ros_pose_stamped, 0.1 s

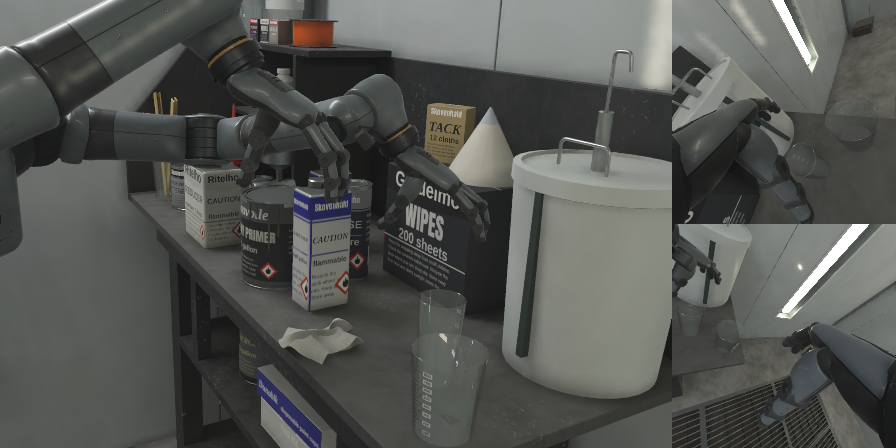R 595 38 401, 0 0 -100, 100 0 0, 96, tips 17 -13 122, 29 106 124, 6 107 125, -18 107 121. L 731 312 270, -1 1 -100, -100 -5 1, 96, tips 17 31 113, 31 -124 112, 6 -125 113, -20 -124 110. Camera 857 -715 598, -25 92 -30, 96 27 3
right_pose: {position: {x: 0.5949, y: 0.0377, z: 0.4011}, orientation: {x: -0.707, y: -0.707, z: 0.000, w: 0.000}}
right_gripper: {position: 0.0960}
right_thumb: {thumb_x: 0.0168, thumb_y: -0.0127, thumb_z: 0.1219}
right_index: {index_x: 0.0291, index_y: 0.1059, index_z: 0.1235}
right_middle: {middle_x: 0.0056, middle_y: 0.1070, middle_z: 0.1246}
right_ring: {ring_x: -0.0180, ring_y: 0.1068, ring_z: 0.1211}
left_pose: {position: {x: 0.7311, y: 0.3122, z: 0.2697}, orientation: {x: 0.723, y: -0.690, z: -0.006, w: 0.001}}
left_gripper: {position: 0.0960}
left_thumb: {thumb_x: 0.0168, thumb_y: 0.0307, thumb_z: 0.1128}
left_index: {index_x: 0.0311, index_y: -0.1239, index_z: 0.1118}
left_middle: {middle_x: 0.0056, middle_y: -0.1249, middle_z: 0.1133}
left_ring: {ring_x: -0.0198, ring_y: -0.1243, ring_z: 0.1100}

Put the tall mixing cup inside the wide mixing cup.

right_pose: {position: {x: 0.5947, y: 0.0381, z: 0.4012}, orientation: {x: -0.707, y: -0.707, z: 0.000, w: 0.000}}
left_pose: {position: {x: 0.7349, y: 0.3157, z: 0.2591}, orientation: {x: 0.723, y: -0.690, z: -0.006, w: 0.001}}
left_thumb: {thumb_x: 0.0168, thumb_y: 0.0181, thumb_z: 0.1188}
left_index: {index_x: 0.0301, index_y: -0.1110, index_z: 0.1201}
left_middle: {middle_x: 0.0056, middle_y: -0.1124, middle_z: 0.1216}
left_ring: {ring_x: -0.0188, ring_y: -0.1118, ring_z: 0.1184}
